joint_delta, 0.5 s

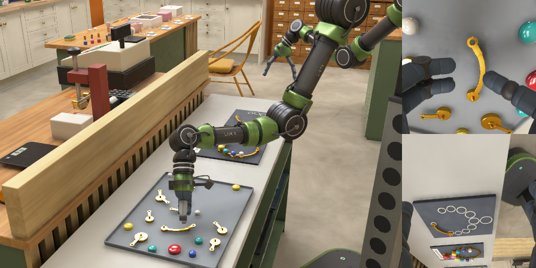R joints 9 38 69 36 -83 146, 700 -229 993, -14 22 -97, -84 -54 0, 126, tips 0 -75 146, 12 74 147, -12 74 147. L joints 75 20 76 -36 -80 -112, 160 755 859, 0 0 -100, -78 63 -1, 27, tips 0 23 130, 12 -22 131, -12 -21 130. Torso joints 683. Base. Camera -712 1380 1608, 72 -57 -41, -62 -79 0

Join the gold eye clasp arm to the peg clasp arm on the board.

L506528445493509529499t500499500i500501500m500499501 B500500500
